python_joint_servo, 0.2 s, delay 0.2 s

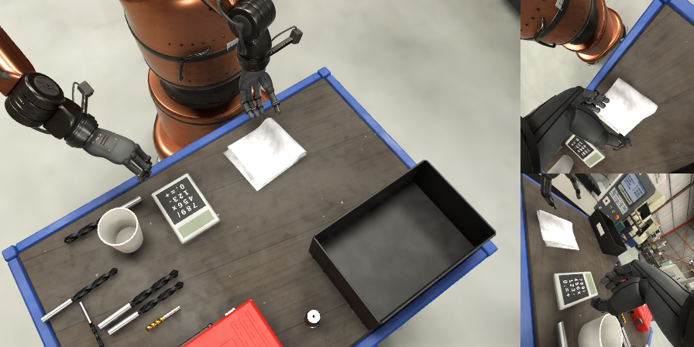R joints 63 52 59 95 -32 31 -54, 537 -273 150, 12 12 -99, 68 72 17, 28, tips 13 19 105, 18 59 105, 3 60 105, -10 60 102. L joints -71 87 -79 108 -94 -58 -23, 496 24 117, 75 10 -65, 61 26 75, 68, tips 12 1 104, 17 -81 106, 4 -80 106, -11 -79 103. Torso joints 134. Camera 1000 -200 930, -41 17 -90, 38 92 0
right.servo_j([1.098, 0.907, 1.033, 1.666, -0.559, 0.533, -0.936])
right.gripper.move(0.028)
right.move_thumb(0.013, 0.019, 0.105)
right.move_index(0.018, 0.059, 0.105)
right.move_middle(0.003, 0.060, 0.105)
right.move_ring(-0.010, 0.060, 0.102)
left.servo_j([-1.233, 1.523, -1.373, 1.891, -1.632, -1.017, -0.407])
left.gripper.move(0.068)
left.move_thumb(0.012, 0.001, 0.104)
left.move_index(0.017, -0.081, 0.106)
left.move_middle(0.004, -0.080, 0.106)
left.move_ring(-0.011, -0.079, 0.103)
torso.move(0.134)

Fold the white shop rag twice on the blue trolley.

right.servo_j([1.097, 0.906, 1.033, 1.666, -0.559, 0.533, -0.935])
right.move_middle(0.004, 0.059, 0.105)
left.servo_j([-1.182, 1.346, -1.465, 2.116, -1.568, -1.082, -0.727])
left.gripper.move(0.071)
left.move_thumb(0.013, 0.002, 0.104)
left.move_index(0.017, -0.082, 0.105)
left.move_middle(0.004, -0.082, 0.106)
left.move_ring(-0.011, -0.081, 0.102)
